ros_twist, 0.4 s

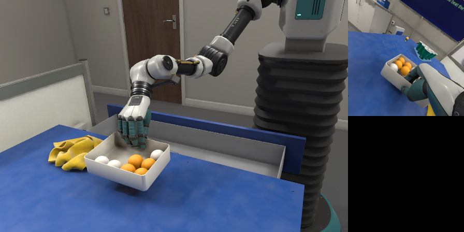R 648 -354 221, 20 15 -97, 95 22 23, 0, tips 16 41 123, 21 54 126, 5 52 124, -13 48 121, -28 51 109. Camera 1156 29 578, -80 -44 -40, -46 88 -4

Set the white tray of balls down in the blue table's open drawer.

twist: {linear: {x: -0.148, y: 0.059, z: 0.003}, angular: {x: 0.01, y: -0.01, z: 0.06}}
gripper: {position: 0.000}
thumb: {thumb_x: 0.000, thumb_y: 0.000, thumb_z: 0.000}
index: {index_x: 0.000, index_y: 0.000, index_z: 0.000}
middle: {middle_x: 0.000, middle_y: 0.000, middle_z: 0.000}
ring: {ring_x: 0.000, ring_y: 0.000, ring_z: 0.000}
little: {little_x: 0.000, little_y: 0.000, little_z: 0.000}
